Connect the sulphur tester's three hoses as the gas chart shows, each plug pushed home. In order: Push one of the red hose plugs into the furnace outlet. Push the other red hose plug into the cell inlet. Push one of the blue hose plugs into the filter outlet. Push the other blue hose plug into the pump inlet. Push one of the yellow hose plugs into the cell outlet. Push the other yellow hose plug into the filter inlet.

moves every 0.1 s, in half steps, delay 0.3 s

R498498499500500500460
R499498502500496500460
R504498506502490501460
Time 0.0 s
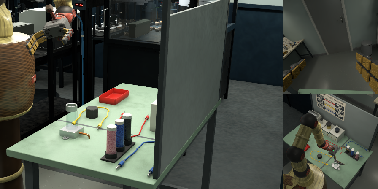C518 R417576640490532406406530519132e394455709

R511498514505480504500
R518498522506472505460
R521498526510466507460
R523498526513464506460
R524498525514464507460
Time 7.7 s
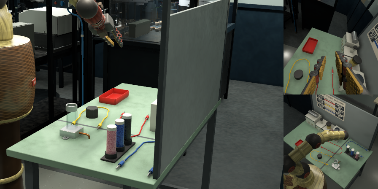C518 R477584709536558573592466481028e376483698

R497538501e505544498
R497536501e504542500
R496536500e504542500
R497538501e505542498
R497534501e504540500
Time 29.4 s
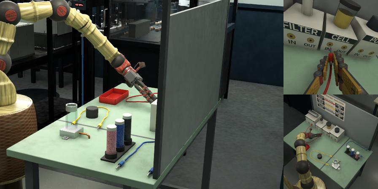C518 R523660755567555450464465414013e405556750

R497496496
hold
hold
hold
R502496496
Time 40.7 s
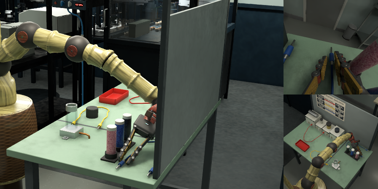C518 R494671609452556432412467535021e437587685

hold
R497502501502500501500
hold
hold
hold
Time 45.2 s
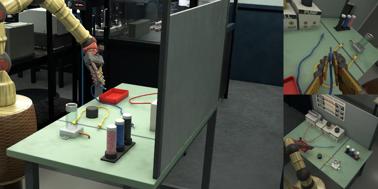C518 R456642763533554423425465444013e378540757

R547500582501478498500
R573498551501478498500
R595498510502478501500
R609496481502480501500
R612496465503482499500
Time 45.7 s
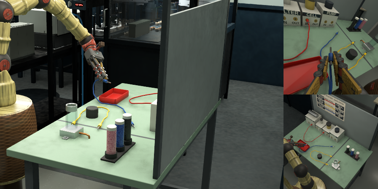C518 R462643789544554429435465433013e381545768

R614494461501482498500
R612496460501482498500
R612496460501482498500
R612496460501482498500
R612500460501482498500
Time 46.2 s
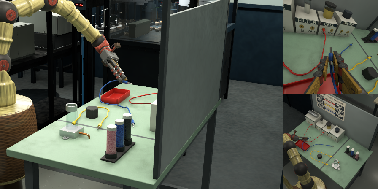C518 R489643784554555436446465424013e391547764

R606518464501482498500
R599540470501482498500
R580560476501484498500
R561570483501486498500
R540558490501488498500
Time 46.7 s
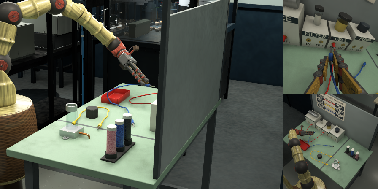C518 R516646775562555445457465417013e403552760

R526540492501492498500
R513516495
R504504495501498498500
hold
hold
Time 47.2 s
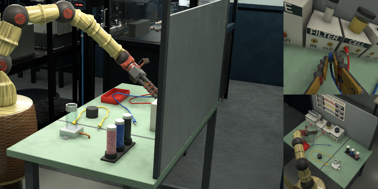C518 R529660772568555451465465413013e410560760

hold
R499496497
hold
R499496493
hold
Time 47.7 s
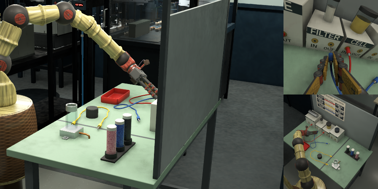C518 R529660772568555451465466413013e410560759

hold
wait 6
R501496498
R504496497
R507496495
R507498495
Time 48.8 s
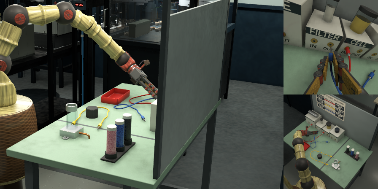C518 R529660771568555451465466413013e410560759

R507498495
R507496495
R508494493
R510494494
R509496495
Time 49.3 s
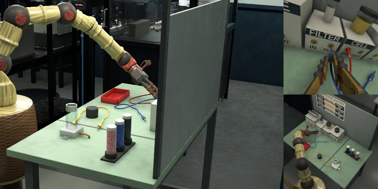C518 R532661771568555451465465413013e412561759

R509496495
R507496495
R508496493
R508496493
R512496493
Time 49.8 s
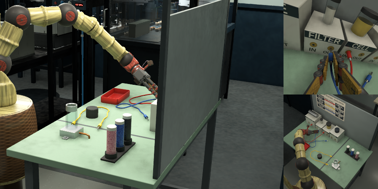C518 R534660769568555451465466413013e413562758

R514496493
R515496492
R512494493499498497500
R515492492
R518492491
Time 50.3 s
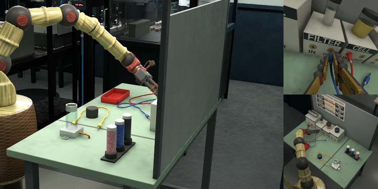C518 R536661769568555451465465413013e415563758

R520492490500498496500
R523492489
R523494489
R520492492
R518494491
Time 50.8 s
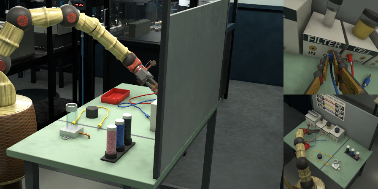C518 R539660768568554452466465413013e416564758

R520494490
hold
R515494492
R510496494
R507496495
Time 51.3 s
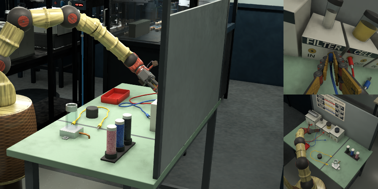C518 R540660767568555451466465413013e417565758

hold
R508496493501500498500
hold
hold
R500496496
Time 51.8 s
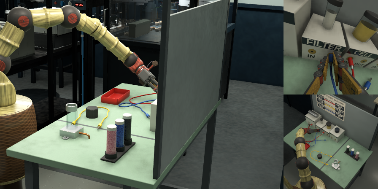C518 R540660767568554451466465413013e417564758

R494496499499500497515
hold
R494496499
hold
hold
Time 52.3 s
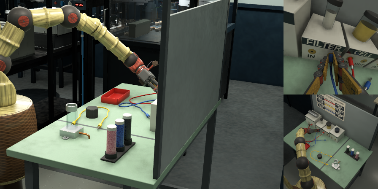C518 R540660767568554451465465413013e416564758

R496494498
hold
hold
hold
R486484502500506500500
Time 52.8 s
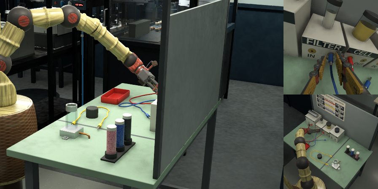C518 R539660768569554451465465413028e416564758

R472474502500512500500
R462466500500522500500
R459470489500532500500
R459478483502538501500
R462490477502540501500
R466494473500540500500
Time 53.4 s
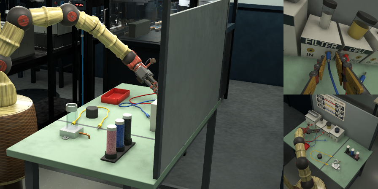C518 R533655767561554442454466418028e414562760

R468498469499540502500
R469498467499540502500
R471500468502542501500
R471500468502540501500
R470500470500540500500
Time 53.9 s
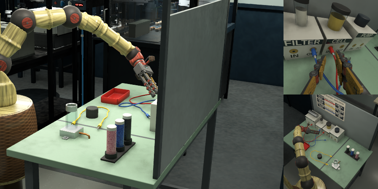C518 R525654762541555427432466436028e419567763

R470500470500538500500
R473502474500536500500
R480498477500528500500
R485498484500518500500
R491496491500510500500
